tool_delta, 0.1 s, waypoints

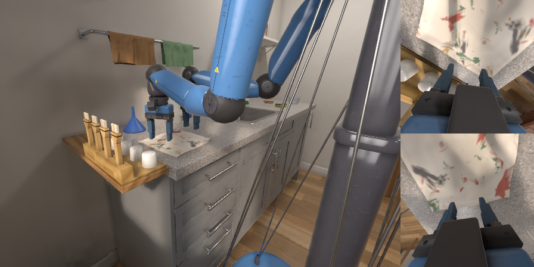R -40 233 849, 0 100 0, -75 0 67, 55. L -148 232 681, 0 100 0, 97 0 -25, 62. Base. Camera 1199, 0 31 95, 100 -1 0

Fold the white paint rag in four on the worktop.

R500499499500500500500 L509496503500500517495 B500500500
